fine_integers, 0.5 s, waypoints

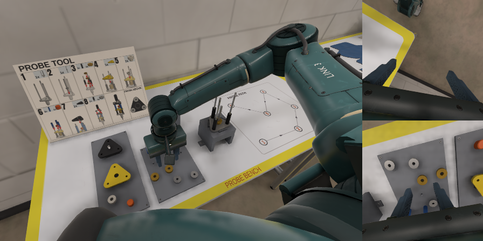R 381 -121 873, -1 0 -100, 1 100 0, 46. L 278 361 967, 0 -1 -100, -29 96 0, 110. Base. Head -26 46. Camera 102 -35 1348, 63 -30 -72, -43 -90 0
38074,-12124,87284,-216,-31349,20,4638,27779,36054,96699,4602,-31056,81,11000,0,0,0,-4499,7985

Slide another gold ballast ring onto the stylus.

37917,-12165,82184,-212,-31381,-12,4638,27795,36051,96733,4607,-31072,81,11000,4,7,2,-4498,7978
